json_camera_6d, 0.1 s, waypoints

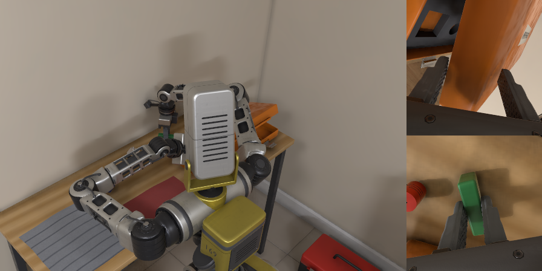R -154 0 1905, -5 79 61, 13 -60 79, 18. L -14 54 1704, 65 6 75, 7 -100 2, 61. Base. Camera 1208, 6 -79 -61
{"right": {"position": [-0.154, 0.000, 1.905], "rotation": [-0.990, -0.121, 0.070, 0.129, -0.601, 0.788], "gripper": 0.018}, "left": {"position": [-0.014, 0.054, 1.704], "rotation": [-0.753, -0.034, 0.657, 0.066, -0.997, 0.025], "gripper": 0.061}, "base": [0.000, 0.000, 0.000]}

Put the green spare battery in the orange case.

{"right": {"position": [-0.152, -0.008, 1.900], "rotation": [-0.990, -0.127, 0.066, 0.129, -0.600, 0.789], "gripper": 0.012}, "left": {"position": [-0.015, 0.054, 1.704], "rotation": [-0.753, -0.031, 0.657, 0.060, -0.998, 0.021], "gripper": 0.061}, "base": [0.000, 0.000, 0.000]}
